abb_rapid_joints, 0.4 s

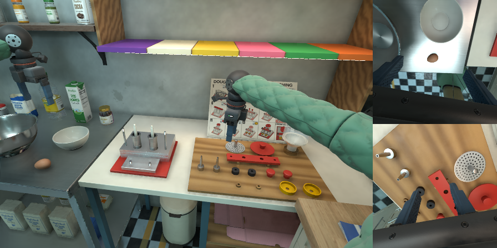R joints 93 43 -90 89 92 -92 -37, 875 -249 141, 0 0 -100, 99 -13 0, 54. L joints 95 71 -76 111 -82 106 -139, 673 458 269, 0 0 -100, 0 -100 0, 110. Torso joints 622. Base. Camera 202 -290 551, 83 28 -49, 32 -95 1
T_ROB_R: MoveAbsJ [93.1,42.9,-89.8,88.8,92.0,-91.8,-36.8], vmax, fine, tool0;
T_ROB_R: g_MoveTo 53.7;
T_ROB_L: MoveAbsJ [94.8,71.1,-76.4,110.9,-82.2,106.1,-139.0], vmax, fine, tool0;
T_ROB_L: g_MoveTo 110.0;
Set_torso [622.3];
Set_base [0.0,0.0,0.0];

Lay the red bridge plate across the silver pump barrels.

T_ROB_R: MoveAbsJ [90.0,46.5,-90.3,84.4,90.1,-89.3,-60.3], vmax, fine, tool0;
T_ROB_R: g_MoveTo 55.7;
T_ROB_L: MoveAbsJ [94.6,71.2,-76.5,111.0,-82.4,105.8,-139.0], vmax, fine, tool0;
Set_torso [627.0];
